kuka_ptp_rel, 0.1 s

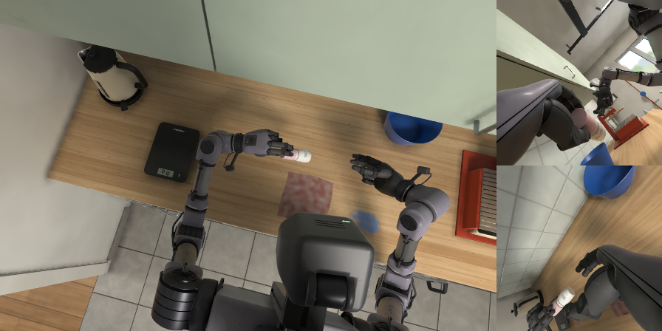R joints 16 23 131 66 -91 114, 493 -152 1181, 10 99 -10, 59 -14 -79, 62, tips 15 9 125, 24 85 126, 5 85 125, -11 40 66, -27 37 59. L joints 16 12 104 110 -75 -67, 490 56 1133, 17 -90 -41, 3 42 -91, 30, tips 15 -23 124, 22 -69 125, 5 -68 125, -12 -42 56, -28 -39 51. Torso joints 535. Base. Camera 187 104 2094, 24 6 -97, 24 -97 0

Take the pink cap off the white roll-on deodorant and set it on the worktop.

R: PTP_REL {A1 0.48, A2 -1.90, A3 -0.79, A4 1.41, A5 -2.10, A6 1.36}
R: GRIP(61.1)
L: PTP_REL {A1 1.20, A2 -1.69, A3 -3.52, A4 4.35, A5 -2.41, A6 -4.29}
L: GRIP(15.0)
